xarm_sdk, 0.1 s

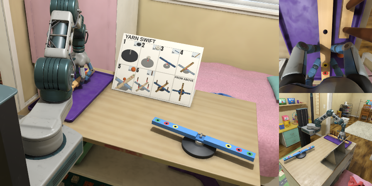R 644 183 42, 1 0 -100, 72 69 1, 44, tips 0 -32 156, 31 0 157, 0 31 156, -32 0 156. Base. Camera -529 -485 773, 82 24 -51, 32 -95 7
arm.set_servo_cartesian([643.6, 183.1, 42.2, 179.7, 0.2, 134.0])
arm.set_gripper_position(233)
arm.move_thumb(0.0, -31.8, 156.0)
arm.move_index(31.2, 0.0, 156.6)
arm.move_middle(0.0, 31.3, 156.3)
arm.move_ring(-31.7, 0.0, 156.3)
base.move(0.0, 0.0, 0.0)

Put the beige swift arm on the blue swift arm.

arm.set_servo_cartesian([643.6, 180.1, 51.0, 180.0, -0.4, 134.0])
arm.set_gripper_position(157)
arm.move_thumb(0.0, -12.0, 147.4)
arm.move_index(0.0, 0.0, 141.0)
arm.move_middle(0.0, 1.2, 141.6)
arm.move_ring(-1.6, 0.0, 141.7)
base.move(0.2, 0.0, 0.0)
